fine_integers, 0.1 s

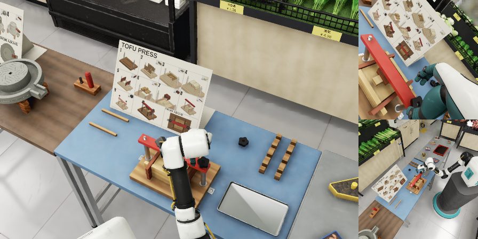R 508 -273 201, 0 0 -100, 94 -34 0, 56, tips 14 11 124, 24 82 125, 6 82 125, -10 40 66, -22 39 59. Base. Camera -193 -95 1228, 64 -12 -76, -24 -97 -4
50827,-27309,20087,-25690,-18007,-36,5607,1444,1116,12381,2391,8229,12528,643,8216,12488,-977,4023,6562,-2162,3911,5928,0,0,0

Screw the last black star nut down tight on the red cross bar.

50816,-27387,20070,-25685,-18005,-37,5607,1439,1065,12385,2458,8274,12523,639,8198,12485,-988,4033,6524,-2144,3914,5936,-286,-1064,919
